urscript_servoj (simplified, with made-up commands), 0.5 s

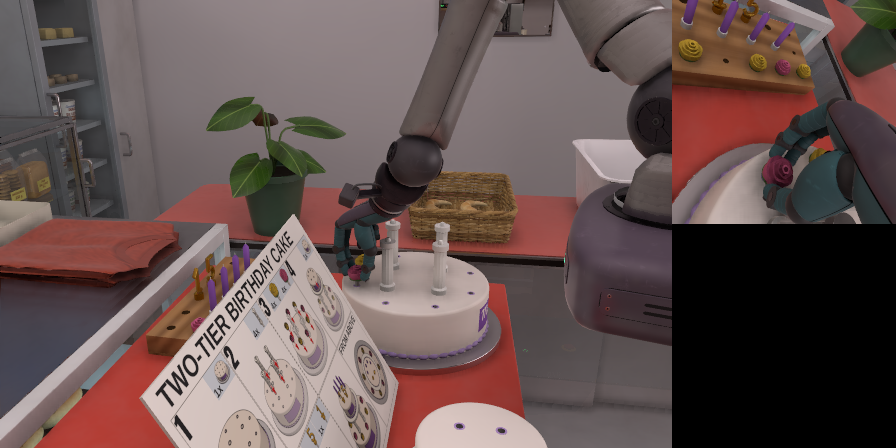R joints 32 48 24 122 38 -32 -38, 494 -95 121, 0 0 -100, 91 -41 0, 22, tips 15 27 124, 24 64 126, 6 65 125, -10 42 56, -22 41 51. Torso joints 866. Base. Camera 107 727 539, 43 -83 -35, -89 -45 -2
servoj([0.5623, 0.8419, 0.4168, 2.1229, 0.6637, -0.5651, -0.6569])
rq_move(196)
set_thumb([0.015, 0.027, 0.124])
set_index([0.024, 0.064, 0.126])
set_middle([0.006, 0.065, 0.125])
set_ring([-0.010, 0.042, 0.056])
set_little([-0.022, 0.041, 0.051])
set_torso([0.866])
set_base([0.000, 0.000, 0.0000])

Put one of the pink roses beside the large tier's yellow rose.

servoj([0.5651, 0.8896, 0.4173, 2.1104, 0.6289, -0.5951, -0.6381])
rq_move(235)
set_thumb([0.016, 0.042, 0.120])
set_index([0.022, 0.055, 0.124])
set_middle([0.006, 0.059, 0.123])
set_ring([-0.011, 0.042, 0.056])
set_little([-0.021, 0.041, 0.051])
